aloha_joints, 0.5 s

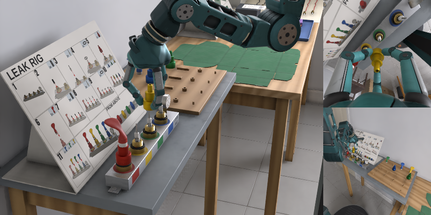R joints -28 2 114 -17 -79 -157, 415 139 128, 0 -1 -100, -100 -4 0, 28, tips 0 -21 152, 19 11 151, -21 12 152. Torso joints 842. Base. Camera 262 1167 605, 11 -90 -43, -99 -12 0
[-0.481, 0.036, 1.991, -0.290, -1.387, -2.741, 0.19, 0.000, -0.021, 0.152, 0.019, 0.011, 0.151, -0.021, 0.012, 0.152, 0.842, 0.000, 0.000, 0.000]

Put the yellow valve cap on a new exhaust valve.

[-0.542, 0.140, 1.825, -0.202, -1.295, -2.848, 0.09, 0.000, -0.005, 0.144, 0.002, 0.000, 0.142, -0.002, -0.002, 0.141, 0.842, 0.000, 0.000, 0.000]
